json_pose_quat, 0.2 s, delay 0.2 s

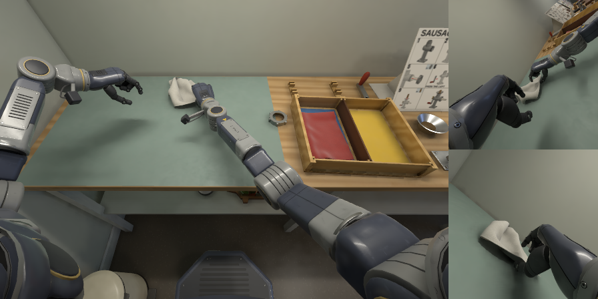R 756 121 890, 62 25 -74, 69 28 67, 22, tips 15 21 124, 15 72 125, 6 44 74, -10 40 66, -21 39 59. L 624 310 1004, 24 -29 -93, -60 71 -38, 21, tips 14 -22 124, 15 -72 125, 6 -43 74, -10 -40 66, -22 -39 60. Base. Head 0 55. Camera 106 2 1431, 57 0 -82, 0 -100 0
{"right": {"position": [0.756, 0.121, 0.890], "rotation": [0.200, 0.524, 0.773, 0.297], "gripper": 0.022, "thumb": [0.015, 0.021, 0.124], "index": [0.015, 0.072, 0.125], "middle": [0.006, 0.044, 0.074], "ring": [-0.010, 0.040, 0.066], "little": [-0.021, 0.039, 0.059]}, "left": {"position": [0.624, 0.310, 1.004], "rotation": [0.064, -0.337, 0.922, -0.181], "gripper": 0.021, "thumb": [0.014, -0.022, 0.124], "index": [0.015, -0.072, 0.125], "middle": [0.006, -0.043, 0.074], "ring": [-0.010, -0.040, 0.066], "little": [-0.022, -0.039, 0.060]}, "base": [0.000, 0.000, 0.000], "head": [0.000, 0.958]}

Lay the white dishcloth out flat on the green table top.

{"right": {"position": [0.763, 0.103, 0.889], "rotation": [0.200, 0.523, 0.773, 0.296], "gripper": 0.024, "thumb": [0.014, 0.019, 0.125], "ring": [-0.010, 0.041, 0.065]}, "left": {"gripper": 0.020, "thumb": [0.015, -0.022, 0.124], "middle": [0.006, -0.043, 0.075], "ring": [-0.010, -0.040, 0.067], "little": [-0.021, -0.039, 0.059]}}
